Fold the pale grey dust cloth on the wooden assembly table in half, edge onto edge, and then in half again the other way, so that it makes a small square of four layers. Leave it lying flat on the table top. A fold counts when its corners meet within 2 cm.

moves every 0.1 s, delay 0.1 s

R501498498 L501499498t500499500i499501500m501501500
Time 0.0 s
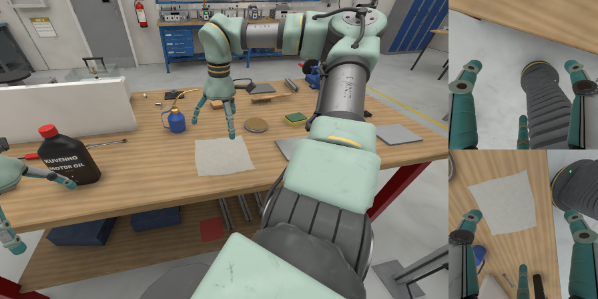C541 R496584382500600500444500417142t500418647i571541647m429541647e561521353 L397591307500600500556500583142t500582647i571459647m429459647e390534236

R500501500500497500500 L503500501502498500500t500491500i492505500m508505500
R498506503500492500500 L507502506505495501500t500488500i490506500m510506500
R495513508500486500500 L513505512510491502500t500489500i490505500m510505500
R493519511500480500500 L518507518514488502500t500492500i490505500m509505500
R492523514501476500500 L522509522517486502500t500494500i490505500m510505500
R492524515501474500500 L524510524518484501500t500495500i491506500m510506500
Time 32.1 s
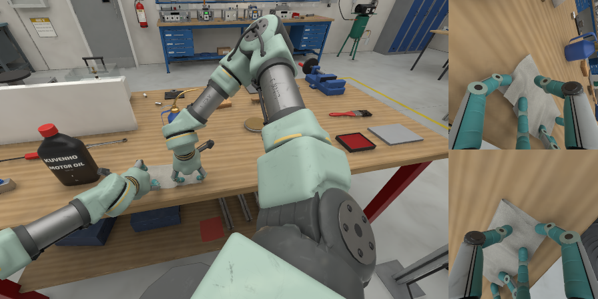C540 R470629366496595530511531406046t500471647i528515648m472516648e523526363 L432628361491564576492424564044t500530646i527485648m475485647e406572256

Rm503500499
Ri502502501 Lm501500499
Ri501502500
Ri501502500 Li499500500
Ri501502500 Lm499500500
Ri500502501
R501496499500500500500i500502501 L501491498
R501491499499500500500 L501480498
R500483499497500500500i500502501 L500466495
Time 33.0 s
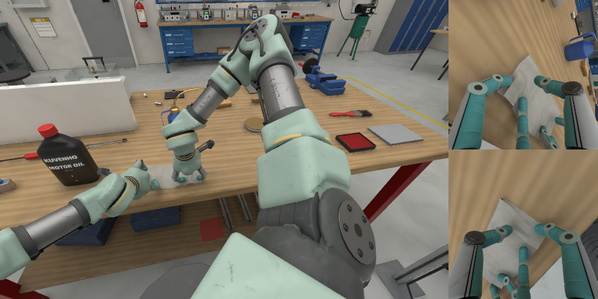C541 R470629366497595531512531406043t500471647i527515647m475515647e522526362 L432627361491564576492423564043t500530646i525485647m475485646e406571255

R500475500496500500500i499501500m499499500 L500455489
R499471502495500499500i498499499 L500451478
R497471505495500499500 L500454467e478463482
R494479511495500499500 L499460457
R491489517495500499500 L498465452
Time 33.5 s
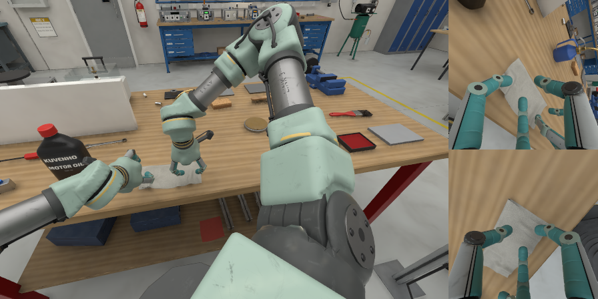C541 R469620368497597524512524404043t500471647i526516647m474514647e527520360 L431610353491564576492423564043t500530646i525485647m475485646e398557250

R490500520495500499500 L498470452
R490505520496500499500 L499474455
R492507517497500500500 L499479461
R494505513498500500500 L500483469
R497504508498500500500 L500488478
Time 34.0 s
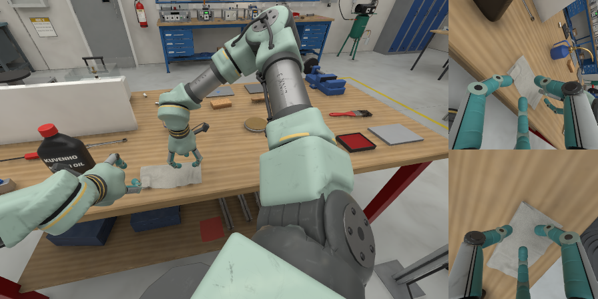C541 R466621375498598519512519403043t500471647i526515647m474514647e526522361 L430601337491564576492423564043t500530646i525485647m475485646e391550241

R498501504
hold
hold
hold
hold
Rt500483500i504502500m496503500
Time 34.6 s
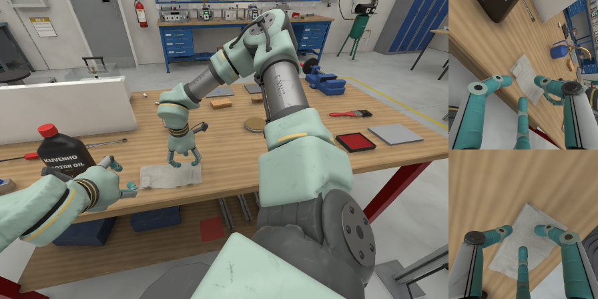C541 R465622377498598517512517402043t500471647i526515647m474514647e524523362 L430599334491564576492423564043t500530646i525485647m475485646e389547238

Rt500474502
Rt500474501i503501500m497502500
Rt500474498
Rt500474495
Rt500479495
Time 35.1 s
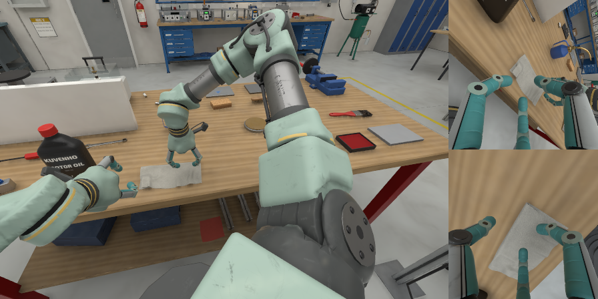C541 R465622377498598517512517402071t500436647i529517647m471517647e524523362 L430599334491564576492423564043t500530646i525485647m475485646e389547238

Rt500486497
Rt500490498
Rt500492498
Rt500492498
Rt500492498
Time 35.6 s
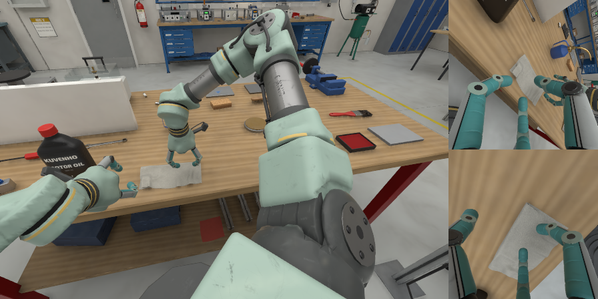C541 R465622377498598517512517402086t500413642i529517647m471517647e524523362 L430599334491564576492424564043t500530646i525485647m475485646e389547238

Rt500493497
Rt500492496
Rt500492496
R501500498
R500502498t500494497
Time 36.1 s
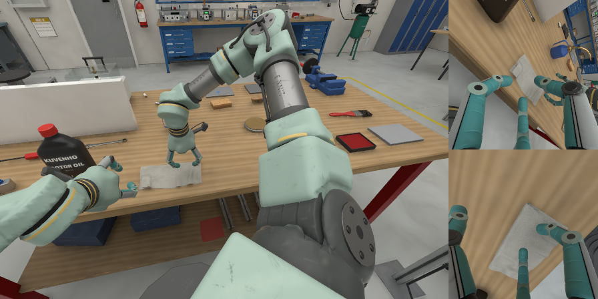C541 R465622377498598517512517402096t500399636i529517647m471517647e524523362 L430599334491564576492424564043t500530646i525485647m475485646e389547238

R500504498t500493495
R499505498t500493495
R499506497
R499506497
R499506497t500501501
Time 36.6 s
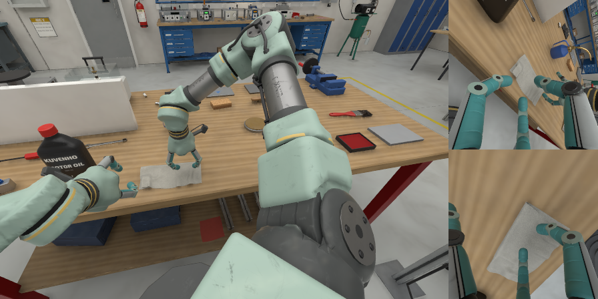C541 R465624376498598517512517402101t500391631i529517647m471517647e523524362 L430599334491564576492424564043t500530646i525485647m475485646e389547238

R499506498
R499506498
R500506498
R501506498
R501506499
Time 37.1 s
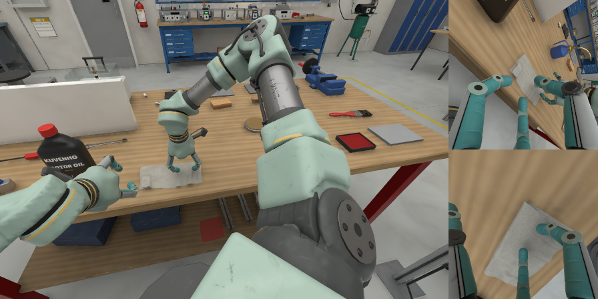C541 R464627376498598517512517402100t500392632i529517647m471517647e522526362 L430599334491564576492424564043t500530646i525485647m475485646e389547238

R501506499
R500506499t500500499
R500505498
R500505498t500499499
R501498498
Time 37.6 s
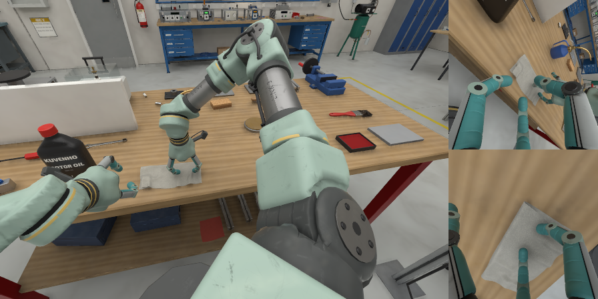C541 R464630376498598517512517402100t500392631i529516647m471517646e521528363 L430599334491564576492423564043t500530646i525485647m475485646e389547238

R501498499
hold
hold
hold
hold
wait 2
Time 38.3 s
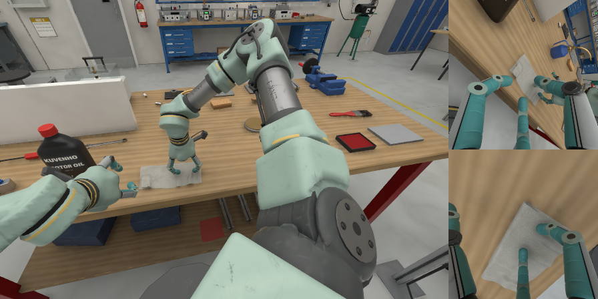C541 R464630376498598517512517402101t500391631i529516647m471517647e521527363 L430599334491564576492423564043t500530646i525485647m475485646e389547238

R500500499
hold
hold
R501500499
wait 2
Ri491495501m509495501
Ri492496502m508496502
Ri492496502m508495502
R501501499i490495499m510494499
Ri488494498m512494498
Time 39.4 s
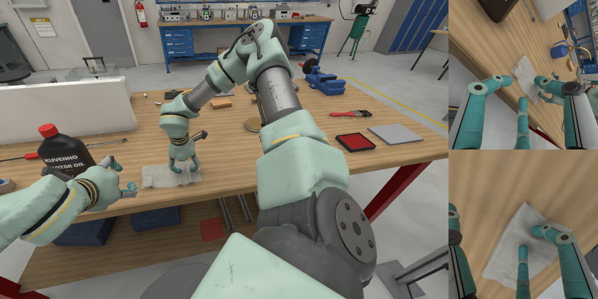C540 R464630376498598517512517402090t500391631i522512648m478512648e521528363 L430599334491564576492423564043t500530646i525485647m475485646e389547238

Ri488494497m512494497
Rt500499499i488494496m512494496
Ri490494496m510495496
hold
hold
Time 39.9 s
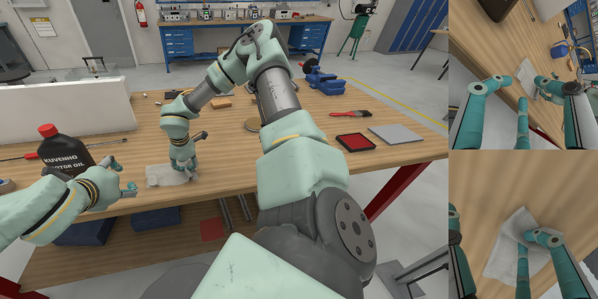C541 R464630376498598517512517402069t500391630i509504645m492504645e521528363 L430599334491564576492424564043t500530646i525485647m475485646e389547238

hold
hold
R500489498
R500480498t500501501
R500472498
R501470498
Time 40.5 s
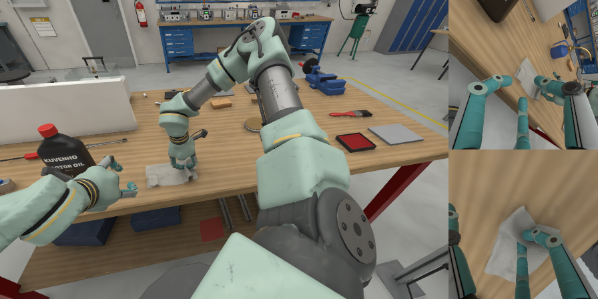C541 R464627376498598517512518402068t500391630i509503645m492502645e521527363 L430599334491564576492424564043t500530646i525485647m475485646e389547238

R501469498
R501471499
R501478499
hold
hold
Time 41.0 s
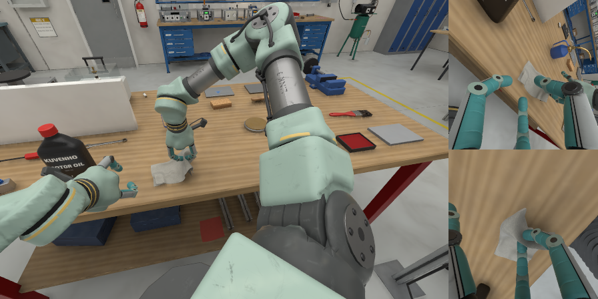C541 R464617376498598517512518402068t500391631i509503645m492502645e525521361 L430599334491564576492423564043t500530646i525485647m475485646e389547238

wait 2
R500498498
hold
R502493499
R504485500
R509474501
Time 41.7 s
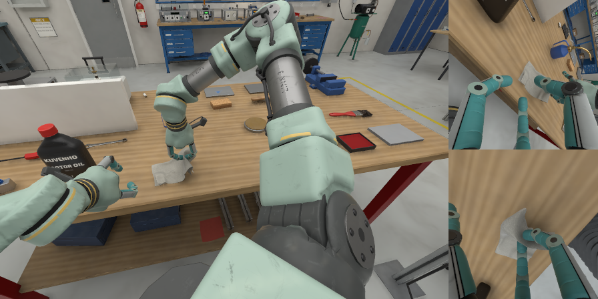C541 R465615376498598517512518402068t500391631i509503645m492502645e526520360 L430599334491564576492424564043t500530646i525485647m475485646e389547238

R512463502
R517456503
R521454504
R526456506
R532462508
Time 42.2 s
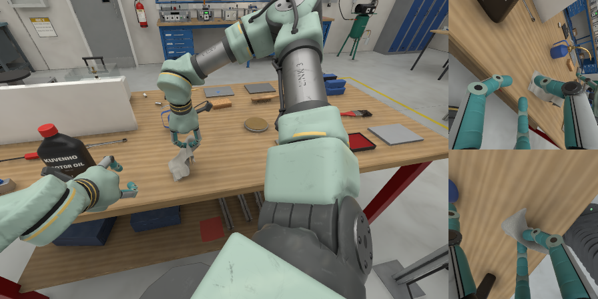C541 R470602378498598518512518402068t500391631i509503645m492502645e534514357 L430599334491564576492423564043t500530646i525485647m475485646e389547238

R538468510e539498491
R543475511e542504492
R546481512
R548485513
R548488513
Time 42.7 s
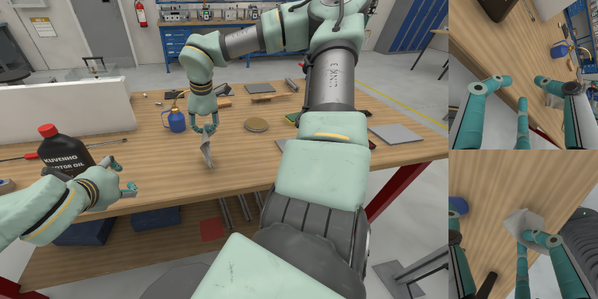C541 R487591383497598517512517402068t500391631i509503645m492502645e554514352 L430599334491564576492423564043t500530646i525485647m475485646e389548238

R549490513
R549492512
R549493513
R547493512
R544494511
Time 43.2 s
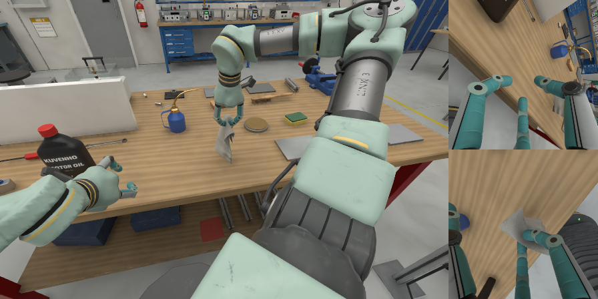C541 R504588388497598517512517402068t500391631i509502645m492502645e567517347 L430599334491564576492423564043t500530646i525485647m475485646e389548238

R538494509
R531495507
R521496505
R512497502
hold
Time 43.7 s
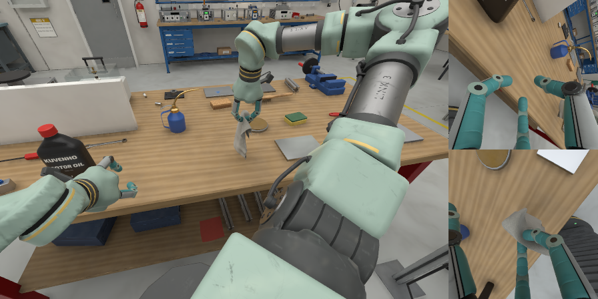C541 R517587392498598517512518402068t500391631i509502645m492502645e576517341 L430599334491564576492423564043t500530646i525485647m475485646e388548238

hold
hold
hold
hold
hold
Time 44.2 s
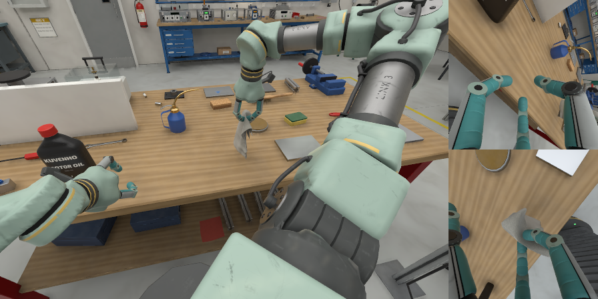C541 R518587392498598517512517402068t500391631i509502645m492502645e576517341 L430599334491564576492424564043t500530646i525485647m475485646e388548238

hold
hold
hold
hold
hold
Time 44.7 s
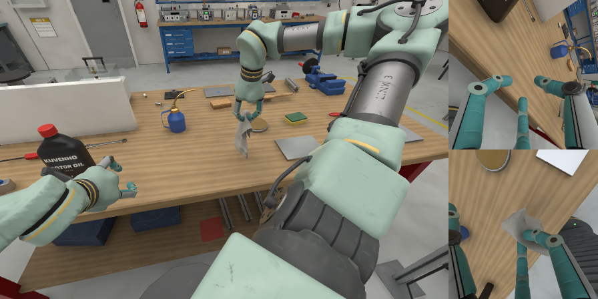C541 R518586392498598517512517402068t500391631i509502645m492502645e576517341 L430599334491564576492424564043t500530646i525485647m475485646e388548238

hold
hold
hold
hold
hold
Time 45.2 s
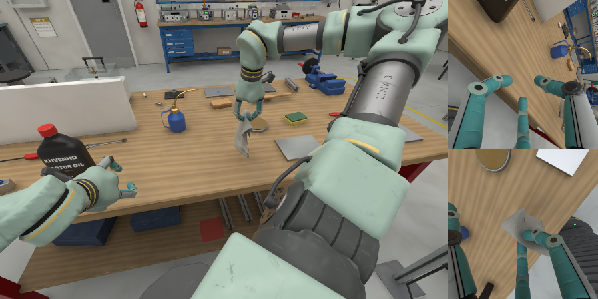C541 R518586392498598517512517402068t500391631i509502645m492502645e576517341 L430599334491564576492424564043t500530646i525485647m475485646e388548238

hold
hold
hold
hold
hold
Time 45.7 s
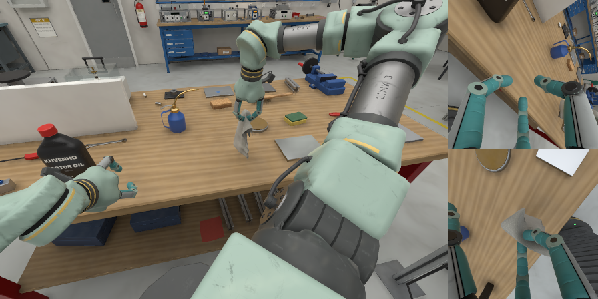C541 R518586392498598517512517402068t500391631i509502645m492502645e576517341 L430599334491564576492424564043t500530646i525485647m475485646e388548238

R495502496
R489507494
R480514491
R474518490
R471520489
R469521488
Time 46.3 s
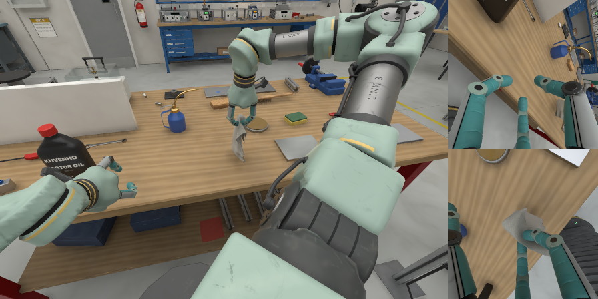C541 R512591390498598517512517402068t500391631i509502645m492502645e573519344 L430599334491564576492424564043t500530646i525485647m475485646e388548238

R469521488
R469521487
R469520487
R468520487
R468519487
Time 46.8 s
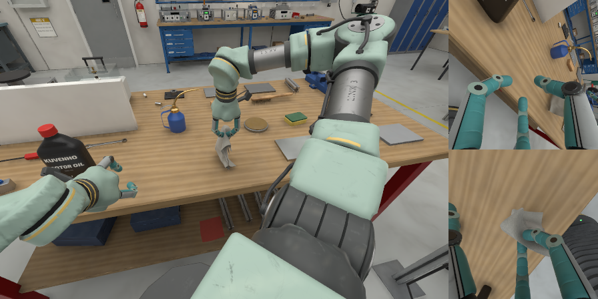C541 R499600386499598517512517402068t500391631i509502645m492502645e566524351 L430599334491564576492424564043t500530646i525485647m475485646e389548238

R468519488
R468519488
R468519488
R470518488
R473516489
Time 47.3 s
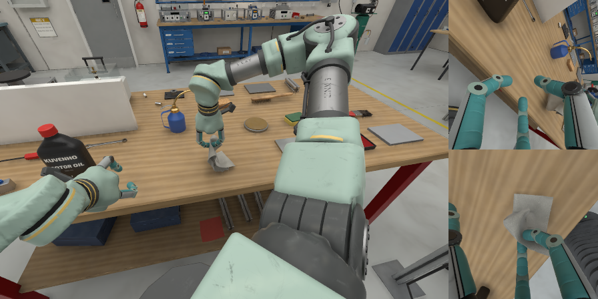C541 R486608382499598518512518402068t500391631i509502645m492502645e553525357 L430599334491564576492424564043t500530646i525485647m475485646e389547238

R479513491
R484509492
R490505495
hold
hold
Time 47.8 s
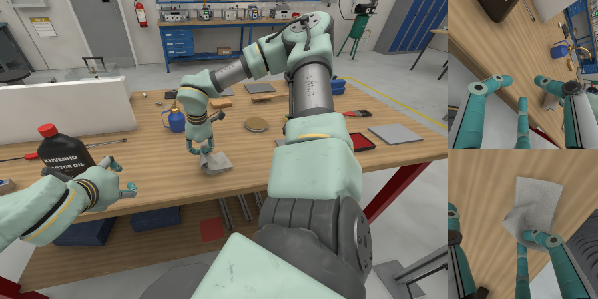C541 R479613379499598517512517402068t500391631i509502645m492502645e543524360 L430599334491564576492424564043t500530646i525485647m475485646e389547238

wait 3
R505500501500498500500
R510502504500495500500
R517506509500490500500
R521508512500487500500
R524511513500485500500
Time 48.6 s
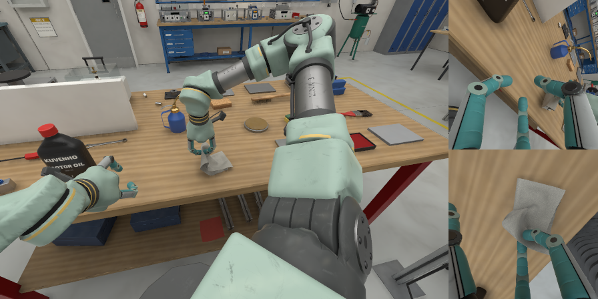C541 R481614381498598517516517403068t500391631i509502645m492502645e546525360 L430599334491564576492423564043t500530646i525485647m475485646e389548238

R524512513500485500500
R522513511501486500500
R519513509501488500500
R515511506501490500500
R512509504500492500500
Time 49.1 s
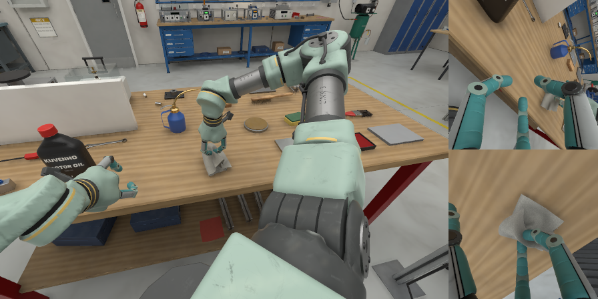C541 R489619386494598516535517408068t500391631i509503645m492502645e555532359 L430599334491564576492423564043t500530646i525485647m475485646e389548238

hold
hold
hold
hold
R500503498
R499507498
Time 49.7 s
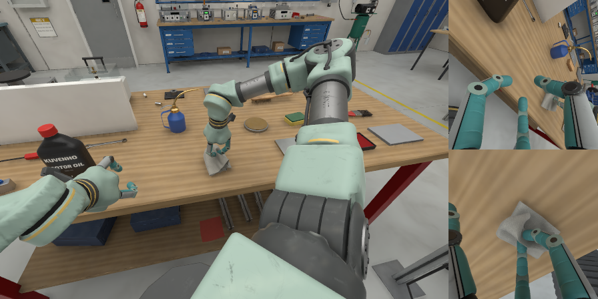C541 R492622387493598516541517410068t500391631i509503645m492502645e558535358 L430599334491564576492424564043t500530646i525485647m475485646e389548238

R498511497
R497512497
R496512497
R495512497
hold
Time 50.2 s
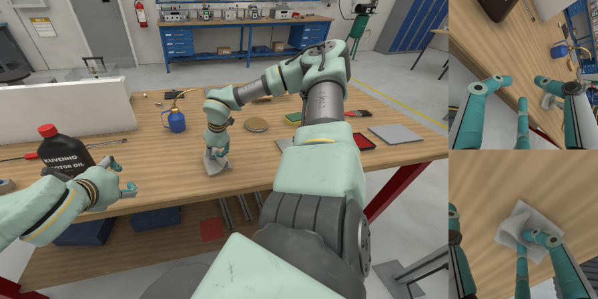C541 R491626387493599516541517410068t500391631i509503645m492502645e556536360 L430599334491564576492424564043t500530646i525485647m475485646e389548238

hold
R500500498
hold
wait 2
R501499499
R501500499
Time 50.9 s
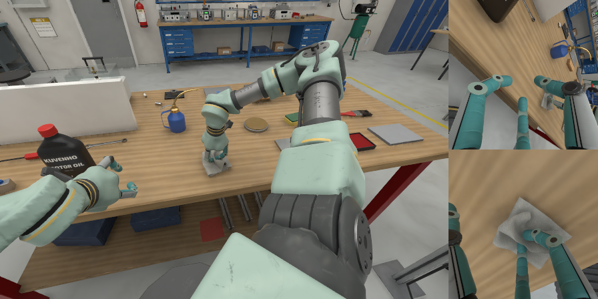C541 R490629386493598516541517410068t500391631i509502645m492502645e554536360 L430599334491564576492423564043t500530646i525485647m475485646e389548238

hold
R501501499
hold
R500501499
hold
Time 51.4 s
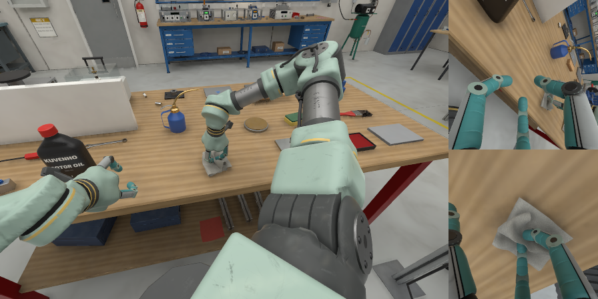C541 R490630387493598516541517410068t500391631i508502645m492502645e554537360 L430599334491564576492423564043t500530646i525485647m475485646e389548238

hold
hold
Ri508507502m492508502
Ri506506500m494506500
Ri507506500m493506500
Ri509506501m491506500
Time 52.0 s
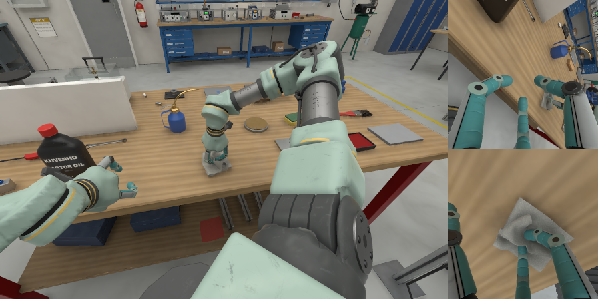C541 R490630387493598516541517410075t500391631i512506645m487507645e553537361 L430599334491564576492424564043t500530646i525485647m475485646e389548238

Ri511507502m490506501
Ri511507502m489507502
Rt500499499i512507501m489506501
Ri509506501m492505501
hold
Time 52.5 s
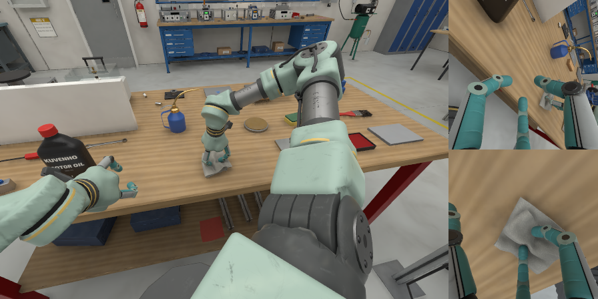C541 R490630387493598516541517410094t500391630i524514646m475514646e553537361 L430599334491564576492423564043t500530646i525485647m475485646e389548238

hold
Ri503502501
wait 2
R499485498
R496473497
R486465497501499500500
R478466496
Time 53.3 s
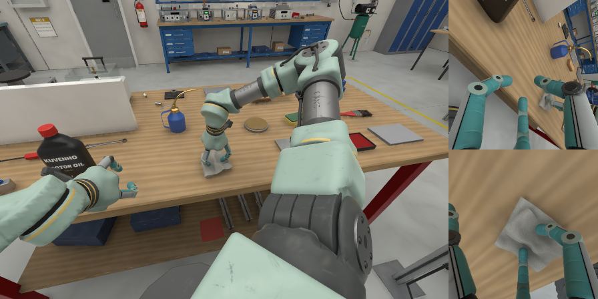C541 R489626387493598516541517410101t500390630i529516647m471517646e554534360 L430599334491564576492424564043t500530646i525485647m475485646e389548238

R480477496
R487487497
Rt500500501
hold
Rt500501501
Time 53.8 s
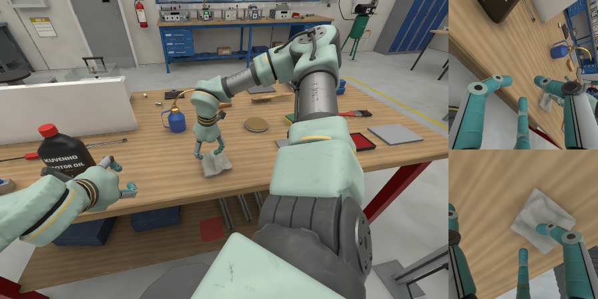C541 R483619386493598516542518411102t500390630i529517647m471517646e549529360 L430599334491564576492423564043t500530646i525485647m475485646e389548238

hold
Rt500519513i515509501
Rt500519512i517510502
Rt500524514i518510501
Rt500529511i518510499
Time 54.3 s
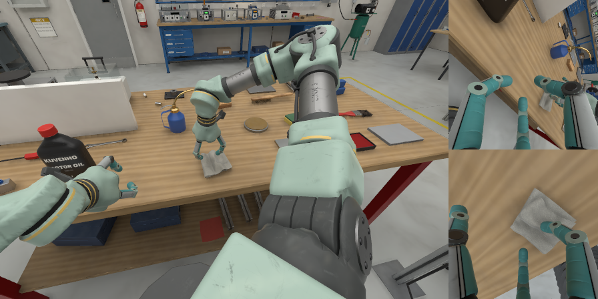C541 R483619386493598516542518411100t500405641i540523648m471517646e549529360 L430599334491564576492423564043t500530646i525485647m475485646e389547238

Rt500530509i518510497
Rt500523505i518511496
Rt500517501i516510495
Rt500513499i512507496
Rt500512498i509505497
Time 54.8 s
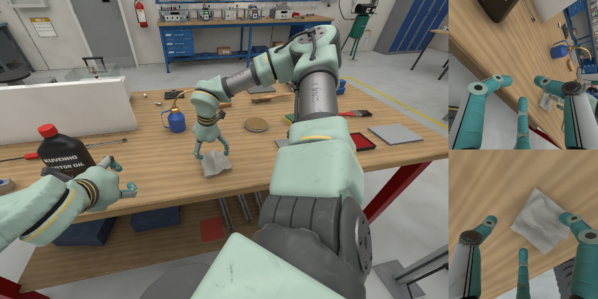C541 R483619386493598516542518411095t500443653i566538645m471517646e549529360 L430599334491564576492424564043t500530646i525485647m475485646e389548238

Rt500512497i507504498
Rt500512496i505503498
Rt500511496i505503499
Ri505503498
Ri505503499
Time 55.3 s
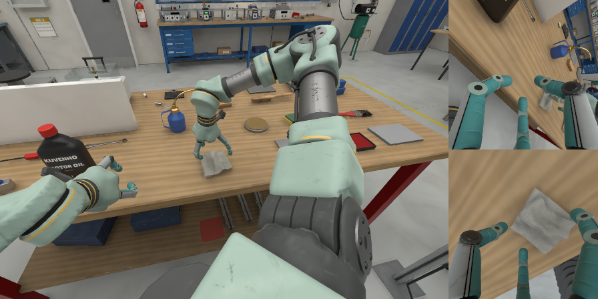C541 R483619386493598516542518411090t500463648i577545641m471517646e549529360 L430599334491564576492424564043t500530646i525485647m475485646e389548238

R501498499500501500500i505503498
R504499499498504500500i505503497
R507500499496508500500
R512502498494513499500
R516504498493517499500
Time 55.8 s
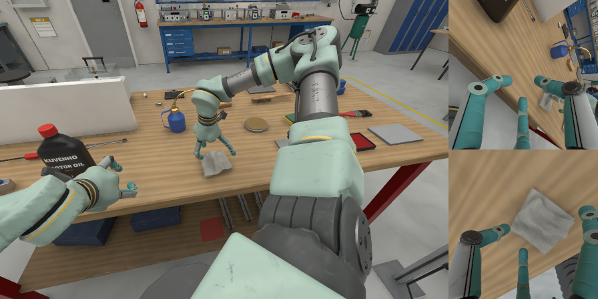C541 R484619386494599514537516409094t500466647i585549638m471517646e549530360 L430599334491564576492423564043t500530646i525485647m475485646e389548238

R518504498492520498500
R519505498492521498500
R517504498492520498500
R516504498493518498500
R513502498494515498500
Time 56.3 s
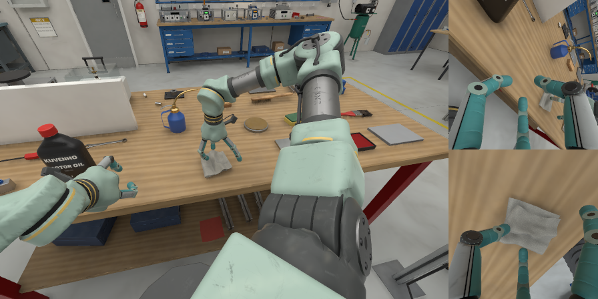C541 R491622386498600505512505401094t500466647i586549637m471517646e552532360 L430599334491564576492424564043t500530646i525485647m475485646e389548238

R510502499496511498500
R507500498
R504500498499503499500
hold
hold
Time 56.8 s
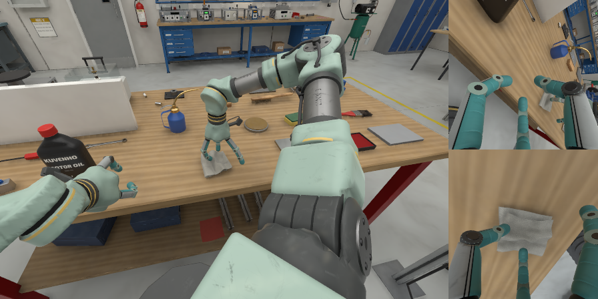C541 R494623385500600500500500400094t500466647i586549637m471517646e553533360 L430599333491564576492424564043t500530646i525485647m475485646e389548238

hold
R500504500
R501509500
R501514500
R501514500
R500512500
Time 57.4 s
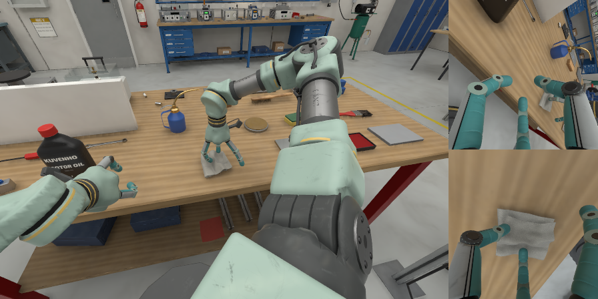C541 R494626386501600500500500400094t500466647i586549637m471517646e552534360 L430599334491564576492424564043t500530646i525485647m475485646e389548238

R500509500
R500505499
hold
hold
hold
